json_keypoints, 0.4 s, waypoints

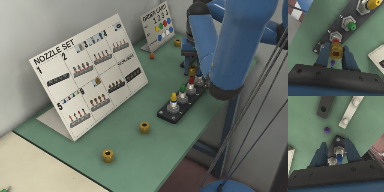R 373 -197 108, 0 0 -100, -80 -61 0, 46. L 329 -73 118, 0 0 -100, 87 50 0, 33. Base. Camera -109 891 812, 44 -65 -62, -82 -57 1
{"right": {"points": [372.8, -196.7, 228.0, 398.8, -176.9, 107.9, 346.4, -216.8, 108.1]}, "left": {"points": [328.8, -72.5, 238.2, 351.6, -59.3, 118.2, 305.6, -86.0, 118.3]}, "base": [0.0, 0.0, 0.000]}

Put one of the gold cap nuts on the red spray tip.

{"right": {"points": [372.7, -197.1, 227.9, 398.6, -177.2, 107.8, 346.3, -217.1, 107.9]}, "left": {"points": [329.0, -72.9, 228.8, 347.9, -61.8, 108.8, 309.6, -83.9, 108.8]}, "base": [-0.1, 0.0, 0.000]}
